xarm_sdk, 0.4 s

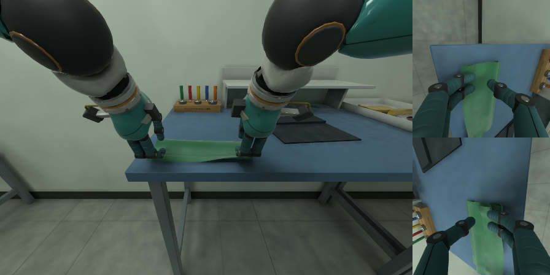R 488 -89 895, 54 1 -84, -84 4 -54, 21, tips 0 -19 145, 12 18 147, -12 18 146. L 488 117 890, 54 -6 -84, 84 -5 54, 20, tips 0 19 146, 12 -18 146, -12 -18 147. Base. Head 0 29. Camera 199 0 1062, 88 0 -48, 0 -100 0
right.set_servo_cartesian([488.3, -89.2, 895.3, -147.0, 1.6, -91.8])
right.set_gripper_position(139)
right.move_thumb(0.0, -19.4, 145.4)
right.move_index(11.5, 18.2, 146.6)
right.move_middle(-11.5, 18.4, 146.4)
left.set_servo_cartesian([488.5, 117.1, 890.1, 147.0, 1.5, 85.7])
left.set_gripper_position(137)
left.move_thumb(0.0, 19.1, 145.6)
left.move_index(11.5, -18.2, 146.3)
left.move_middle(-11.5, -18.3, 146.7)
base.move(0.0, 0.0, 0.0)
head.move(0.0, 28.5)

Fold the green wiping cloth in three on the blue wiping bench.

right.set_servo_cartesian([467.1, -89.0, 897.8, -150.6, 1.6, -91.9])
right.move_thumb(0.0, -19.9, 145.9)
right.move_index(11.5, 18.1, 146.5)
right.move_middle(-11.5, 18.7, 146.9)
left.set_servo_cartesian([468.5, 117.1, 892.2, 150.5, 1.8, 86.2])
left.set_gripper_position(139)
left.move_thumb(0.0, 19.6, 145.6)
left.move_index(11.5, -18.3, 146.3)
left.move_middle(-11.5, -18.1, 146.8)
base.move(0.1, -0.1, 0.0)
